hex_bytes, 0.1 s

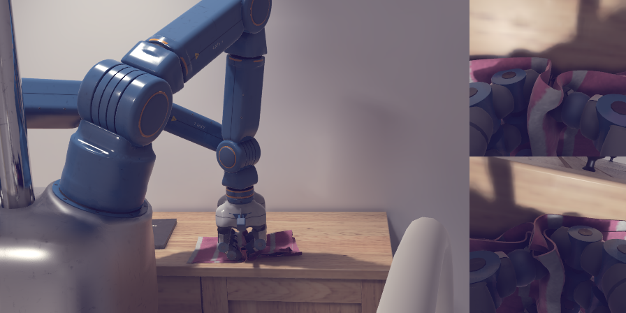R -9 479 1378, -1 100 7, -100 -2 5, 0, tips 0 -10 108, 15 11 111, -15 11 111. L -4 479 1457, 2 100 3, 100 -2 -5, 0, tips 0 11 109, 15 -12 112, -15 -12 112. Camera 496, -1 19 98, 100 5 0

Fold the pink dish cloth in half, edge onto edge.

8037FE809800800800FFF8007F481280180A81080081281380480480A800800800FFF8008128197FF7FC80E8007EF80E
